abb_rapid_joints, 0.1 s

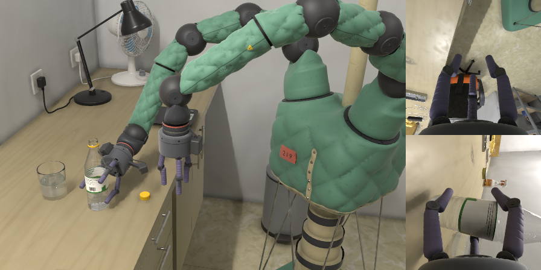R joints 27 55 32 58 103 50 -100, 734 -233 72, 80 55 -25, -10 53 84, 81. L joints -18 49 18 67 -24 54 133, 605 -19 163, 0 0 -100, -99 -15 0, 52. Torso joints 258. Camera 1110 799 773, -52 -73 -44, -82 57 2
T_ROB_R: MoveAbsJ [27.4,54.9,32.2,58.0,103.1,50.3,-100.1], vmax, fine, tool0;
T_ROB_R: g_MoveTo 81.0;
T_ROB_L: MoveAbsJ [-18.5,49.1,18.5,67.2,-23.6,54.1,132.8], vmax, fine, tool0;
T_ROB_L: g_MoveTo 52.2;
Set_torso [258.1];

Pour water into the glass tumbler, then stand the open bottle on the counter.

T_ROB_R: MoveAbsJ [27.5,55.0,32.4,57.8,103.4,50.6,-100.8], vmax, fine, tool0;
T_ROB_R: g_MoveTo 101.0;
